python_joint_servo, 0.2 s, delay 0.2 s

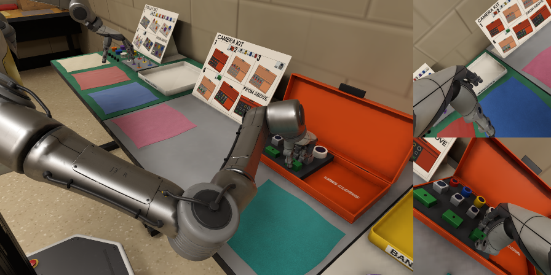R joints 44 52 -41 92 47 -64 34, 752 -332 45, 0 0 -100, 99 14 0, 17, tips 16 34 134, 26 68 135, 7 67 136, -11 46 60. L joints 77 114 -89 112 -88 38 -161, 494 485 179, 0 0 -100, -100 0 0, 104, tips 9 10 133, 25 -112 135, 6 -113 135, -11 -113 131. Torso joints 622. Base. Camera 174 -764 585, 44 71 -56, 85 -53 0
right.servo_j([0.767, 0.906, -0.709, 1.605, 0.820, -1.114, 0.585])
right.gripper.move(0.017)
right.move_thumb(0.016, 0.034, 0.134)
right.move_index(0.026, 0.068, 0.135)
right.move_middle(0.007, 0.067, 0.136)
right.move_ring(-0.011, 0.046, 0.060)
left.servo_j([1.340, 1.982, -1.553, 1.963, -1.540, 0.665, -2.804])
left.gripper.move(0.104)
left.move_thumb(0.009, 0.010, 0.133)
left.move_index(0.025, -0.112, 0.135)
left.move_middle(0.006, -0.113, 0.135)
left.move_ring(-0.011, -0.113, 0.131)
torso.move(0.622)
base.move(0.000, 0.000, 0.000)

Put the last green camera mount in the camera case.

right.gripper.move(0.028)
right.move_thumb(0.015, 0.027, 0.134)
right.move_index(0.025, 0.071, 0.135)
right.move_middle(0.007, 0.069, 0.136)
right.move_ring(-0.011, 0.046, 0.061)
